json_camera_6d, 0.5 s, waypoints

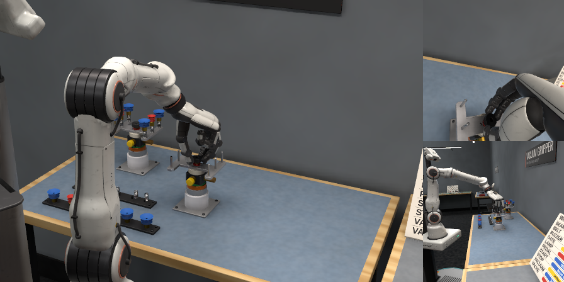R -42 46 1742, -2 91 41, 89 -17 42, 20, tips 20 45 176, 34 87 178, 9 86 177, -14 61 80, -31 59 72. Camera 917, 1 -91 -41
{"arm": {"position": [-0.042, 0.046, 1.742], "rotation": [-0.455, -0.377, 0.807, 0.890, -0.169, 0.423], "gripper": 0.020, "thumb": [0.020, 0.045, 0.176], "index": [0.034, 0.087, 0.178], "middle": [0.009, 0.086, 0.177], "ring": [-0.014, 0.061, 0.080], "little": [-0.031, 0.059, 0.072]}}

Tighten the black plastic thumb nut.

{"arm": {"position": [-0.041, 0.045, 1.744], "rotation": [0.237, -0.389, 0.890, 0.971, 0.111, -0.209], "gripper": 0.005, "thumb": [0.025, 0.060, 0.172], "index": [0.033, 0.081, 0.177], "middle": [0.008, 0.082, 0.175], "ring": [-0.015, 0.062, 0.079], "little": [-0.031, 0.059, 0.073]}}
